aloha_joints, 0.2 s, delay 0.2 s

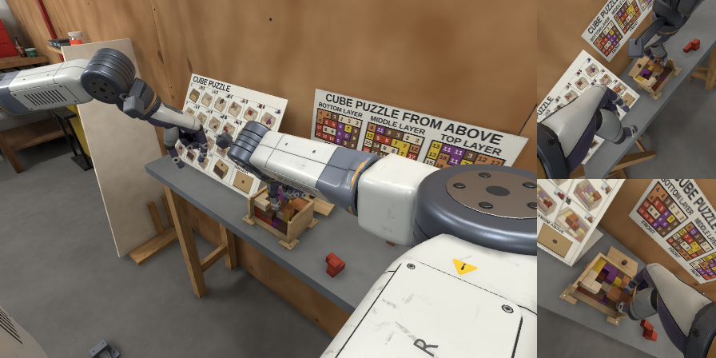R joints 93 9 -102 90 55 -75 89, 585 62 101, 0 0 -100, 100 0 0, 7, tips 15 30 125, 15 60 126, 7 44 66, -10 42 59, -22 41 53. L joints 80 73 -70 127 73 -69 36, 480 250 193, 0 0 -100, -94 34 0, 17, tips 15 -24 125, 16 -69 125, 6 -44 74, -10 -40 66, -21 -39 60. Torso joints 704. Camera 198 -224 516, 62 53 -59, 65 -76 0
[1.392, 1.274, -1.219, 2.224, 1.271, -1.210, 0.634, 0.18, 0.015, -0.024, 0.125, 0.016, -0.069, 0.125, 0.006, -0.044, 0.074, -0.010, -0.040, 0.066, -0.021, -0.039, 0.060, 1.622, 0.158, -1.777, 1.573, 0.960, -1.316, 1.561, 0.07, 0.015, 0.030, 0.125, 0.015, 0.060, 0.126, 0.007, 0.044, 0.066, -0.010, 0.042, 0.059, -0.022, 0.041, 0.053, 0.704]

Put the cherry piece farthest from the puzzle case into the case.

[1.392, 1.274, -1.219, 2.223, 1.271, -1.210, 0.634, 0.18, 0.016, -0.024, 0.125, 0.015, -0.069, 0.125, 0.006, -0.044, 0.074, -0.010, -0.040, 0.066, -0.022, -0.039, 0.059, 1.584, 0.155, -1.792, 1.556, 0.931, -1.295, 1.566, 0.00, 0.016, 0.039, 0.123, 0.017, 0.052, 0.124, 0.006, 0.044, 0.066, -0.010, 0.042, 0.058, -0.021, 0.041, 0.054, 0.704]
